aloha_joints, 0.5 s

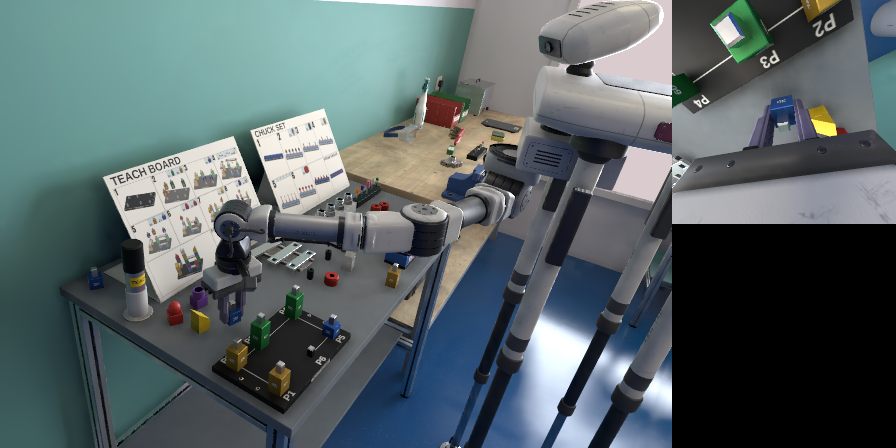R joints -72 91 93 53 87 88 43, 717 480 926, 1 0 -100, 42 91 0, 27. Torso joints 676. Base. Camera 304 1162 1579, 26 -85 -47, -93 -35 12
[-1.251, 1.589, 1.630, 0.926, 1.519, 1.529, 0.756, 0.25, 0.676, 0.000, 0.000, 0.000]

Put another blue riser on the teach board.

[-1.482, 1.706, 1.529, 1.204, 1.451, 1.655, 0.595, 0.00, 0.675, 0.000, 0.000, 0.000]
